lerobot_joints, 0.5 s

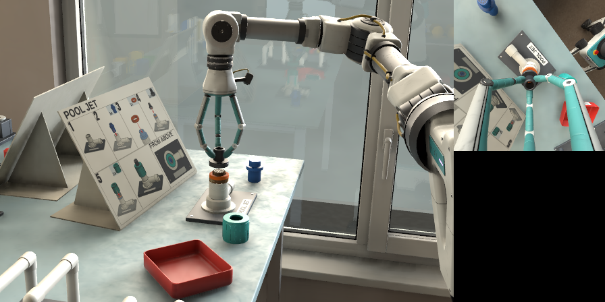R joints -26 106 41 92 -77 94 92, 506 -463 152, 0 0 -100, -18 98 0, 20, tips 0 -16 199, 15 9 199, -14 9 199. Torso joints 221. Base. Camera 334 989 638, 10 -94 -31, -99 -11 2
{"j1.pos": -26.3, "j2.pos": 106.2, "j3.pos": 41.4, "j4.pos": 91.5, "j5.pos": -77.1, "j6.pos": 93.9, "j7.pos": 91.9, "grip.pos": 12, "thumb_x.pos": 0.0, "thumb_y.pos": -15.8, "thumb_z.pos": 198.6, "index_x.pos": 15.2, "index_y.pos": 8.7, "index_z.pos": 199.2, "middle_x.pos": -14.2, "middle_y.pos": 8.7, "middle_z.pos": 199.4, "t1.pos": 221.0, "forward.pos": 0.0, "left.pos": 0.0, "turn_left.pos": 0.0}

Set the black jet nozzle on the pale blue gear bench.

{"j1.pos": -25.5, "j2.pos": 106.7, "j3.pos": 41.6, "j4.pos": 91.0, "j5.pos": -76.6, "j6.pos": 94.9, "j7.pos": 91.7, "grip.pos": 3, "thumb_x.pos": 0.0, "thumb_y.pos": -0.3, "thumb_z.pos": 193.3, "index_x.pos": -4.6, "index_y.pos": -3.0, "index_z.pos": 190.9, "middle_x.pos": 6.1, "middle_y.pos": -4.0, "middle_z.pos": 190.6, "t1.pos": 221.0, "forward.pos": 0.0, "left.pos": 0.1, "turn_left.pos": 0.0}
